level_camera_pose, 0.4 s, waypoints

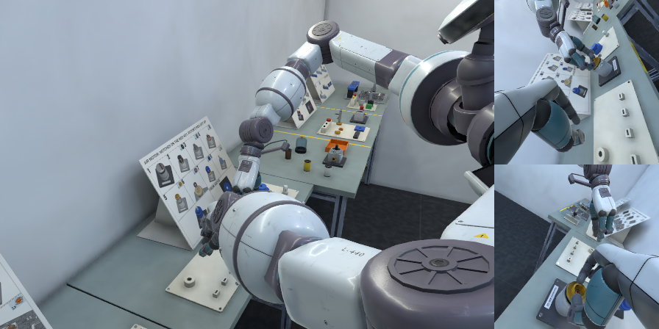R 15 607 921, 4 100 -6, -42 -4 -91, 12, tips 24 35 134, 26 79 136, 8 56 79. L -91 568 715, -45 88 15, 3 18 -98, 4, tips 22 -40 153, 24 -76 155, 8 -54 93. Camera 684, 1 44 90, 100 -2 0
R504652480504600494458496409012t500500500i500500500m500500500 L477642429455588515503518402004t500500500i500500500m500500500

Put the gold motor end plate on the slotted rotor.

R504654480503600494458496409000t502516493i503484492m500499499 Li500501500
